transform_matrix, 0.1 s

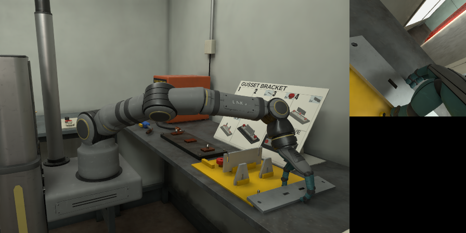R 482 -419 10, 0 12 -99, -2 -99 -12, 50, tips 13 8 105, 17 71 105, 3 71 105. Base. Camera -94 -807 336, 47 86 -21, 88 -47 1
matrix: 1.000 -0.022 -0.004 0.482 -0.021 -0.993 0.120 -0.419 -0.006 -0.120 -0.993 0.010; gripper: 0.050; thumb: 0.013 0.008 0.105; index: 0.017 0.071 0.105; middle: 0.003 0.071 0.105
base: 0.000 0.000 0.000

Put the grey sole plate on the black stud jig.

matrix: 1.000 -0.021 -0.001 0.482 -0.021 -0.985 0.170 -0.419 -0.005 -0.170 -0.985 0.015; gripper: 0.035; thumb: 0.016 0.043 0.095; index: 0.017 0.047 0.101; middle: 0.003 0.059 0.103
